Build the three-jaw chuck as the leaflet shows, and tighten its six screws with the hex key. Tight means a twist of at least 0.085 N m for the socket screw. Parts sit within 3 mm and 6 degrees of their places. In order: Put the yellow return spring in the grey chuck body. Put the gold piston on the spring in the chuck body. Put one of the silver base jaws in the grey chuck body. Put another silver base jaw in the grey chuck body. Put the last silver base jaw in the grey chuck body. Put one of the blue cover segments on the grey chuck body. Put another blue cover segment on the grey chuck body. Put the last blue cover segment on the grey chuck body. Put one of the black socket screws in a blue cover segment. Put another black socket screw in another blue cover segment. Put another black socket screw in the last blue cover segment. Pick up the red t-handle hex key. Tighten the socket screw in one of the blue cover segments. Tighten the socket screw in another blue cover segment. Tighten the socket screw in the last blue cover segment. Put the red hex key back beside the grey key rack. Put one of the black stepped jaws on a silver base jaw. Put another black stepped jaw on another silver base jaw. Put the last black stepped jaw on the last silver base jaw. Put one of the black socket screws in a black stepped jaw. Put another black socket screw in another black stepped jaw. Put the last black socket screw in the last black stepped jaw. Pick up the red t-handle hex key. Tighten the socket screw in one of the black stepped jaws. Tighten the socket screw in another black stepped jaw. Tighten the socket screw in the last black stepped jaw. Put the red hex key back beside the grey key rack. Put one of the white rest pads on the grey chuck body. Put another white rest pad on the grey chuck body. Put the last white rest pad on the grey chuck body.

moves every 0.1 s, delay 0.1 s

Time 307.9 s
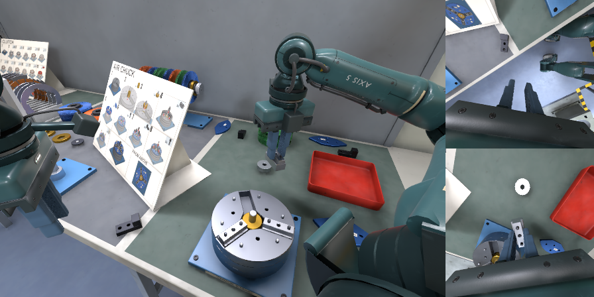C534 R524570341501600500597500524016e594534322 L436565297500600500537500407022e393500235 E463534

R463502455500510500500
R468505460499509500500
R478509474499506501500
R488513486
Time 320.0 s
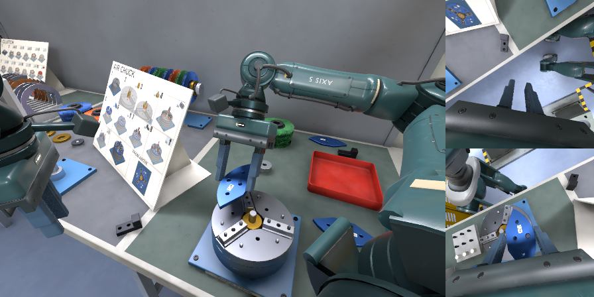C534 R501571319480584450412507547058e585534329 L436565297500600500537500407022e393500235 E463534

R493513486497491508500
R497510495
R499504499500499501500
hold
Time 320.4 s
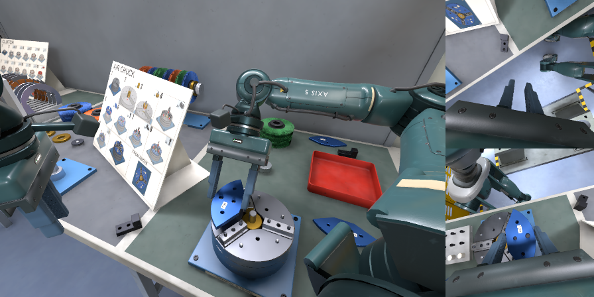C534 R499575316478581446408501539058e584535329 L436565297500600500537500407022e393500235 E463534

hold
R500501500
R499503500
R499505500501500500500
R500505500
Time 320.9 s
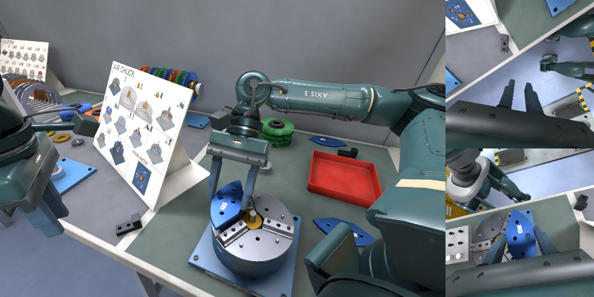C534 R499576316478582446408501539058e584535330 L436565297500600500537500407022e393500235 E463534

R500505499
R500505499
R500505500
R500505501
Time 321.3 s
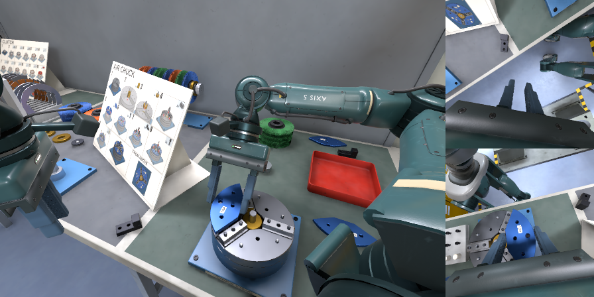C534 R499578315478582447408501539058e584536329 L436565297500600500537500407022e393500235 E463534

R500504501
R500505500
R500505500
R500505500
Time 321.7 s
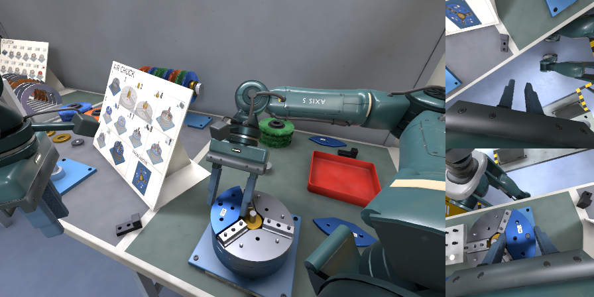C534 R499580315478582447408501539058e584536329 L436565297500600500537500407022e393500235 E463534

R499505500
hold
hold
R500500500
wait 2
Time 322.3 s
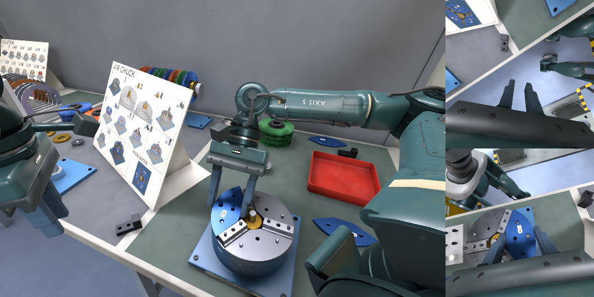C534 R499580315478582447408501539057e585536329 L436565297500600500537500407022e393500235 E463534

hold
R500500500500500500510
R500500500500500500505
hold
hold
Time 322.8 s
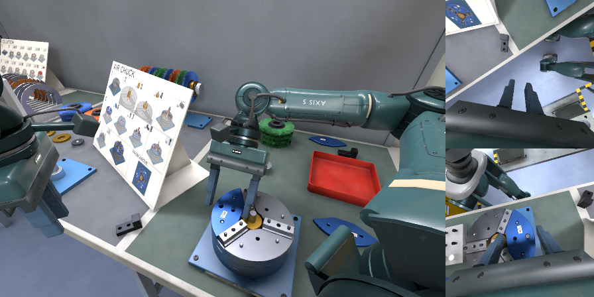C534 R499580315478582447408501539067e585536329 L436565297500600500537500407022e393500235 E463534

hold
hold
R500496500
R500484500
R504477504501502499500
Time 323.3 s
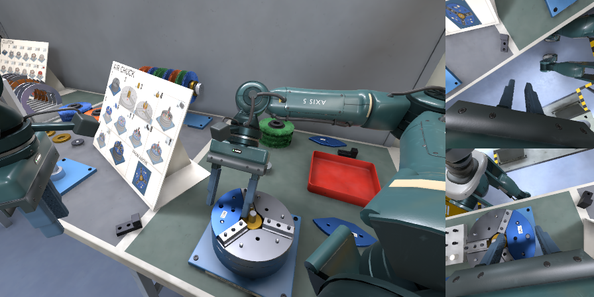C534 R499579315478582447408501539062e585536329 L436565297500600500537500407022e393500235 E463534

R515483514502506496500
R527494524502511492500
R537501534502515489500
R543503540503517487500
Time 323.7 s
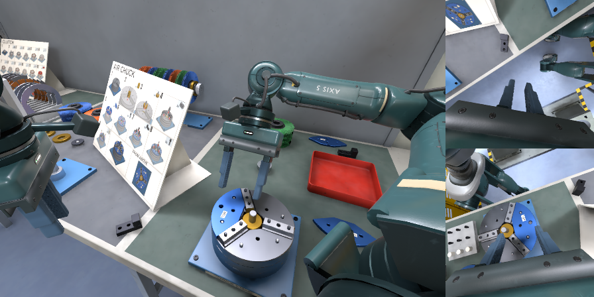C534 R509573324479585452415508552062e590536325 L436565297500600500537500407022e393500235 E463534

R547503542504518487500
R546502541504519488500
R546502542504519488500
R546502542505519488500
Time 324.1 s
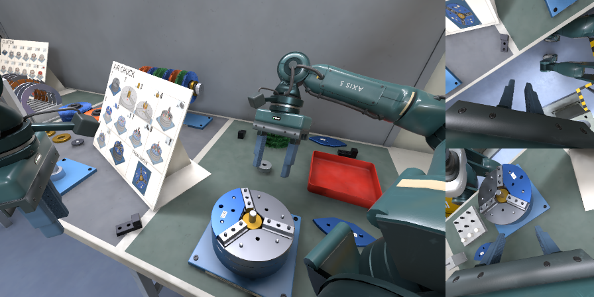C534 R526574340482590461432518571062e596538320 L436565297500600500537500407022e393500235 E463534

R546501542505520489500
R546501542505520490500
R547502543505520490500
R547502543506520491500
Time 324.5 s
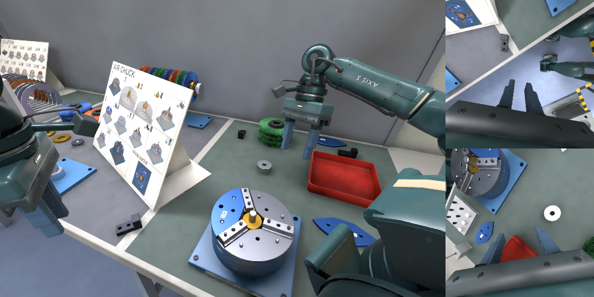C534 R546575357487595471458521588062e599539316 L436565297500600500537500407022e393500235 E463534

R546501542506521491500
R546502542506521492500
R546505543507521492500
R545509543507522493500
